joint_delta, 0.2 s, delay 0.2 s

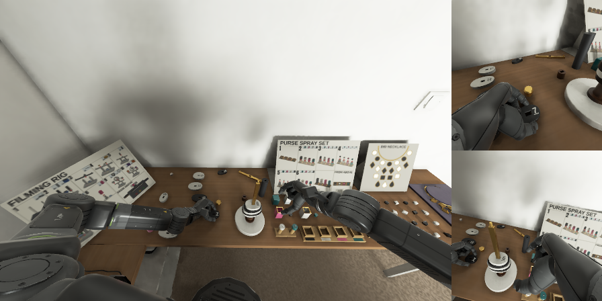R joints 47 55 -63 127 43 -56 73, 399 -101 1001, -6 46 -89, 99 12 0, 43, tips 15 7 125, 15 86 125, 7 44 74, -10 40 66, -22 39 59. L joints 38 53 -93 102 -17 -35 134, 391 170 774, 13 -51 -85, -97 -23 0, 23, tips 16 -20 125, 15 -72 126, 6 -43 74, -10 -40 66, -21 -39 59. Torso joints 394. Base. Head 15 42. Camera 71 22 1494, 72 20 -66, 26 -97 0

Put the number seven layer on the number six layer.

R499500499499499501500500t501500500i500500500m500500500r500500500l500500500 L549531486584574447457483t500484496i502514496m500500495r500500495l500500496 T501 B500500500 E501500
